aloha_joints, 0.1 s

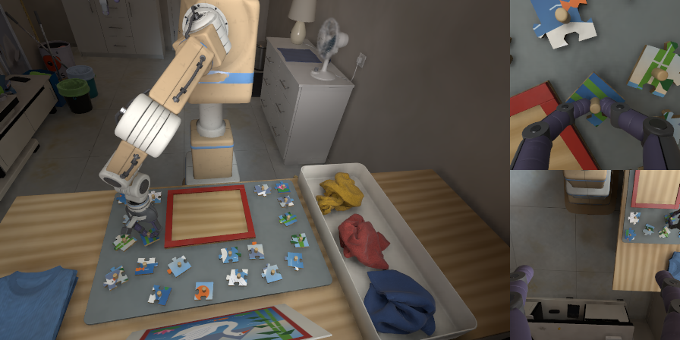R joints 164 -19 -132 72 7 84 147, 279 54 616, 0 0 -100, 0 100 0, 126, tips 0 -74 146, 0 74 147. L joints 63 65 -120 95 -36 -16 -85, 235 452 53, 0 0 -100, 93 -36 0, 7, tips 0 12 146, 0 -11 146. Torso joints 667. Base. Camera 59 970 805, -21 -71 -68, -98 19 10
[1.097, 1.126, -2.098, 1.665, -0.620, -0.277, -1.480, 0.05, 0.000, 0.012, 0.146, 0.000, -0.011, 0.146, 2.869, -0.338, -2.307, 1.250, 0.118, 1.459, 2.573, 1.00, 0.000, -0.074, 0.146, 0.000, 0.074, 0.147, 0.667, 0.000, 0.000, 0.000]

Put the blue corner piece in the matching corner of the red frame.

[1.148, 1.181, -2.081, 1.747, -0.689, -0.295, -1.448, 0.00, 0.000, 0.004, 0.143, 0.000, 0.001, 0.141, 2.869, -0.338, -2.307, 1.250, 0.118, 1.459, 2.573, 1.00, 0.000, -0.074, 0.146, 0.000, 0.074, 0.147, 0.668, 0.000, 0.000, -0.001]
